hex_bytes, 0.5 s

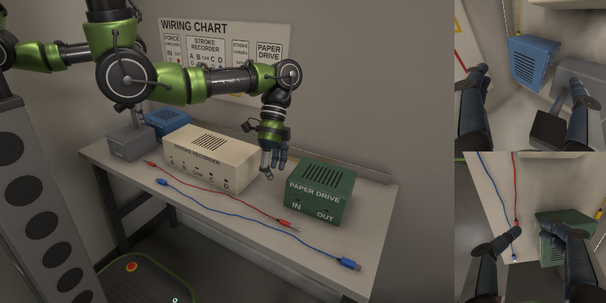R 113 419 596, 12 99 6, 52 -12 85, 28, tips 0 -23 145, 12 22 147, -12 22 147. L -277 373 959, 22 79 57, -52 59 -62, 126, tips 0 75 145, 12 -74 147, -12 -74 147. Base. Camera 561, -1 52 86, 100 2 0

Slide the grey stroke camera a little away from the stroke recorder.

806806800800800800C738008008008008008008008008008BA9309AA8008008000008008008008008008008008008007FF800802
